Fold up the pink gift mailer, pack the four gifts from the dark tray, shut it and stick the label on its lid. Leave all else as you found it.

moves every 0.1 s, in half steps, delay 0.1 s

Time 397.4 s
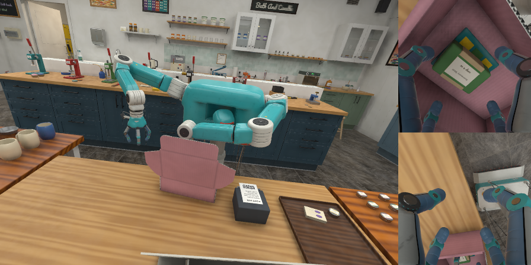C524 R431611451501600500593499536066t500460623i539500623m500540623r460500623e396530509 L493628421500600500520500598097t500555623i556500623m500445623r445500623e563566407

L501442503
L500444500
L500464500
hold
hold
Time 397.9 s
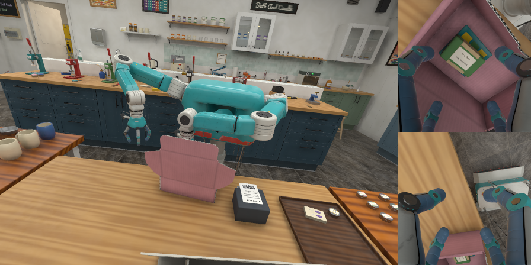C524 R431611451501600500593499536066t500460623i539500623m500540623r460500623e396530509 L493618421500600500520500598097t500555623i556500623m500445623r445500623e563560406

hold
L535494497
L568490492500502500500
L582490488
L581490492
L580492494e574504475
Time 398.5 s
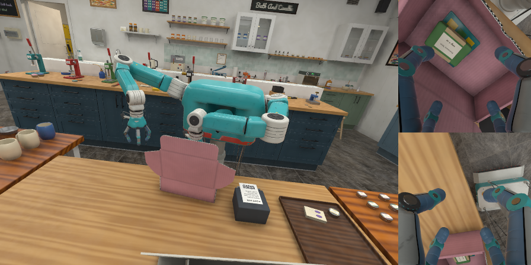C524 R431610451501600500593499536066t500460623i539500623m500540623r460500623e396530509 L507617419500600500521500598097t500555623i556500623m500445623r445500623e578559399

L580494494
L579496492
L578494489
L580492490501502498500
L582492490501504498500
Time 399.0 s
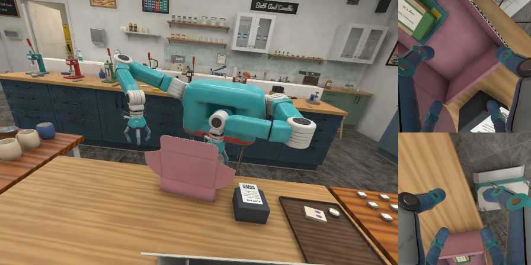C524 R431611451501600500593499536066t500460623i539500623m500540623r460500623e396529509 L528616417500600500521500598097t500555623i556500623m500445623r445500623e600559395

L582496488500504500500
L581498486
L583496487501502498500
L582494488501504498500
L580496490
